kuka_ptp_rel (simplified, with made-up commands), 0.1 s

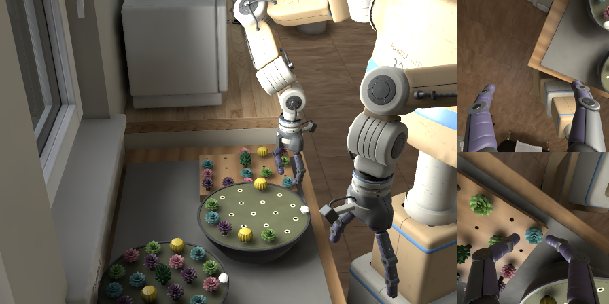R joints 71 56 -118 128 -59 -35 60, 199 -323 72, 0 0 -100, -9 100 0, 44, tips 0 -30 146, 0 30 146. L joints 118 24 -121 95 -69 23 -111, 419 233 299, 0 0 -100, 0 -100 0, 126, tips 0 75 146, 0 -74 147. Torso joints 627. Base. Camera 956 805 982, -39 -76 -53, -88 47 -2

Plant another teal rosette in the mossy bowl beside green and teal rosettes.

R: PTP_REL {A1 0.11, A2 -0.14, A3 0.05, A4 0.11, A5 -0.23, A6 0.05, A7 0.34}
R: GRIP(43.5)
